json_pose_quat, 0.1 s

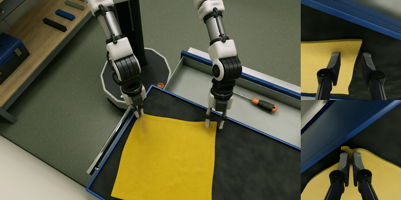R 709 -91 1001, 21 1 -98, -13 99 -1, 4. L 829 153 993, 38 -17 -91, 41 91 0, 32. Camera 1087 -117 1766, -47 9 -88, 28 96 -5
{"right": {"position": [0.709, -0.091, 1.001], "rotation": [0.105, -0.065, 0.992, 0.001], "gripper": 0.004}, "left": {"position": [0.829, 0.153, 0.993], "rotation": [0.206, 0.205, 0.956, -0.043], "gripper": 0.032}}

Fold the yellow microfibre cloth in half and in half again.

{"right": {"rotation": [0.105, -0.066, 0.992, 0.001], "gripper": 0.000}, "left": {"position": [0.828, 0.151, 0.988]}}
